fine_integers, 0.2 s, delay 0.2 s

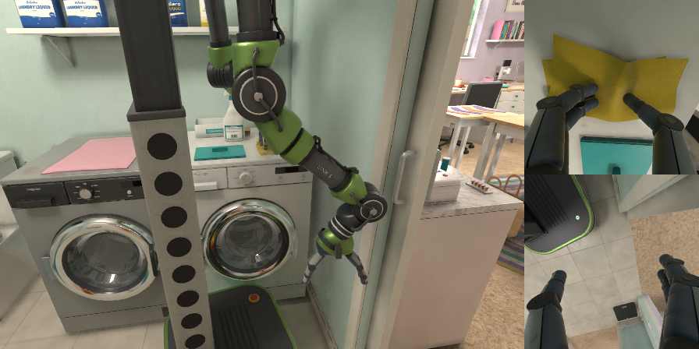R 253 -287 731, 7 -3 -100, 94 -34 8, 126, tips 0 -75 146, 12 74 147, -12 74 147. L 317 434 870, 0 0 -100, -19 -98 0, 34, tips 0 25 145, 12 -26 146, -12 -25 146. Base. Camera -101 -761 1282, 29 87 -41, 95 -33 -2
25342,-28722,73063,25201,17648,641,12610,0,-7487,14558,1152,7369,14672,-1152,7369,14672,31685,43376,86992,31266,-2988,24,3356,0,2481,14542,1151,-2634,14619,-1152,-2537,14632,0,0,0

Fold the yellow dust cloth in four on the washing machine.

25348,-28718,73067,25206,17651,637,12610,0,-7483,14560,1152,7360,14675,-1151,7360,14675,31628,43262,86808,31206,-2987,-16,2107,0,1704,14546,1151,-2145,14615,-1152,-2056,14630,22,-15,-5
